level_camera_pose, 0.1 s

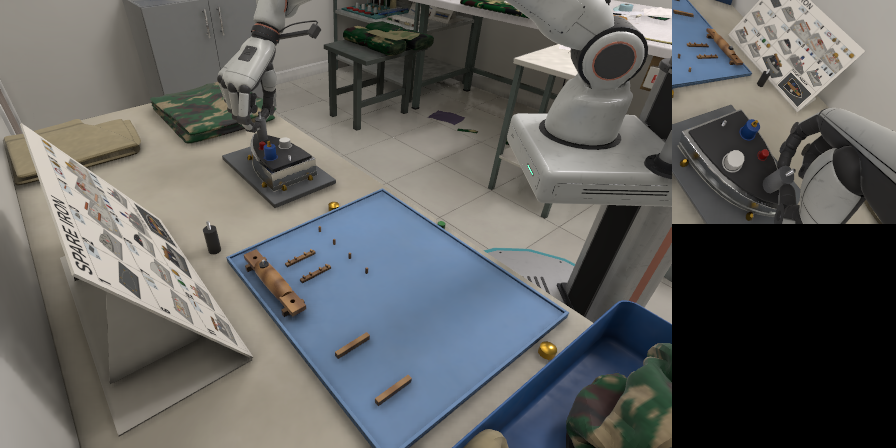R -193 454 964, 0 100 0, -56 0 -83, 5, tips 16 47 154, 33 84 156, 9 64 99, -14 59 87, -31 58 79. Base. Camera 551, -1 61 79, 100 2 0
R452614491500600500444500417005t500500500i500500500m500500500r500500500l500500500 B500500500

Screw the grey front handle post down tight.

R452614491500600500444500417000t510506497i495495497r500500499l501500500
